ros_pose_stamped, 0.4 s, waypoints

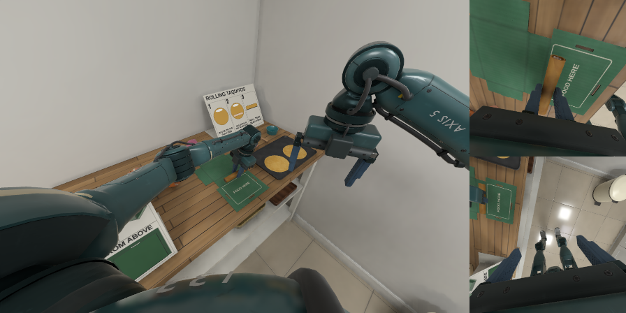R 414 -46 330, 0 0 -100, 0 -100 0, 110. L 579 223 67, -12 23 -97, -46 -87 -15, 24. Base. Camera 108 33 584, 71 30 -64, 39 -92 0
right_pose: {position: {x: 0.4141, y: -0.0461, z: 0.3297}, orientation: {x: 1.000, y: 0.000, z: 0.000, w: 0.000}}
right_gripper: {position: 0.1100}
left_pose: {position: {x: 0.5792, y: 0.2228, z: 0.0665}, orientation: {x: -0.965, y: 0.230, z: 0.083, w: 0.100}}
left_gripper: {position: 0.0242}
base: {forward: 0.0000, left: 0.0000, turn_left: 0.000}

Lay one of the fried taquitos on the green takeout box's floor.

left_pose: {position: {x: 0.5786, y: 0.2253, z: 0.0406}, orientation: {x: -0.964, y: 0.230, z: 0.084, w: 0.100}}
left_gripper: {position: 0.0194}
base: {forward: 0.0001, left: -0.0001, turn_left: 0.000}
